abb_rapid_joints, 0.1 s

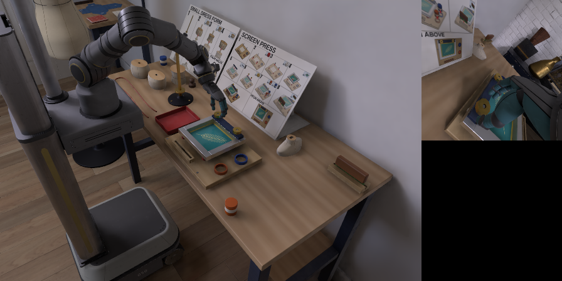R joints 65 48 59 114 89 -72 -48, 434 -202 88, 1 -1 -100, 1 -100 1, 47, tips 12 9 105, 18 69 105, 4 69 105. Torso joints 531. Base. Camera -128 -1003 762, 42 64 -64, 83 -55 0
MoveAbsJ [64.8,48.3,58.9,114.2,88.8,-72.3,-47.7], vmax, fine, tool0;
g_MoveTo 47.1;
Set_thumb [12.3,9.5,104.7];
Set_index [18.1,69.2,105.1];
Set_middle [3.8,69.2,104.9];
Set_torso [530.9];
Set_base [0.0,0.0,0.0];

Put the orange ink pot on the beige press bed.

MoveAbsJ [75.0,37.7,61.8,123.3,82.6,-65.2,-47.6], vmax, fine, tool0;
g_MoveTo 47.2;
Set_thumb [12.4,9.5,104.7];
Set_index [18.1,69.4,105.1];
Set_base [0.0,0.1,0.0];
